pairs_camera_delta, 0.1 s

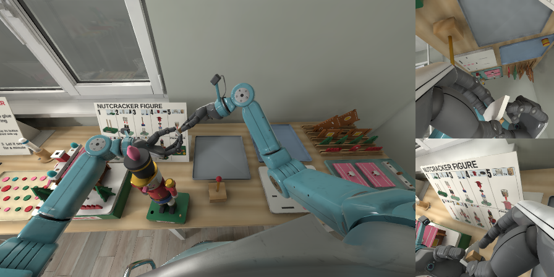R -83 -37 481, -77 62 -14, -31 -16 94, 13, tips 15 27 124, 15 67 126, 6 43 74. L -109 -16 475, 80 -60 -2, -56 -73 -39, 18, tips 15 -31 124, 24 -63 125, 7 -63 124. Base. Head -16 48. Camera 624, 0 -67 -74

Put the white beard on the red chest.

R: position x=+12 y=-9 z=+2 grip=-1 thumb thumb_x=+0 thumb_y=+0 thumb_z=+0 index index_x=+0 index_y=+0 index_z=+0 middle middle_x=+0 middle_y=+0 middle_z=+0 | L: position x=+0 y=+0 z=+0 grip=-15 thumb thumb_x=+1 thumb_y=-11 thumb_z=-3 index index_x=-1 index_y=+6 index_z=-2 middle middle_x=+0 middle_y=+5 middle_z=-2
